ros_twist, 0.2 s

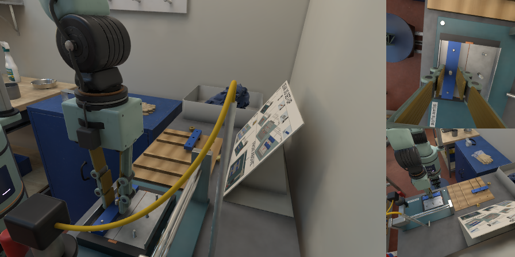R 638 -39 57, 0 0 -100, 100 0 0, 29. Camera 899 -373 439, -23 87 -44, 96 28 5

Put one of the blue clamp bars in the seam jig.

twist: {linear: {x: 0.000, y: 0.000, z: 0.000}, angular: {x: 0.00, y: 0.00, z: 0.00}}
gripper: {position: 0.044}
